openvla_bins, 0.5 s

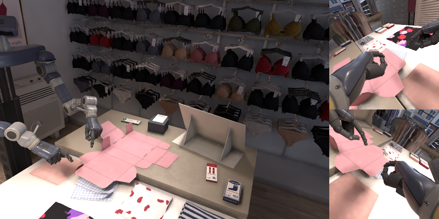R -515 255 1127, 13 80 58, 97 1 -24, 0, tips 33 78 95, 29 110 121, 6 40 64, -9 37 59, -22 38 55. L -414 178 1262, -25 97 6, -70 -22 68, 0, tips 33 -78 94, 29 -109 121, 6 -40 64, -10 -37 59, -22 -38 55. Base. Camera 820, 7 -91 -41

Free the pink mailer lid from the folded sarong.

151 162 125 131 127 132 0 128 128 128 128 128 128 128 128 128 128 128 128 128 128 128 137 181 130 120 125 134 0 128 128 128 128 128 128 128 128 128 128 128 128 128 128 128 128 128 128
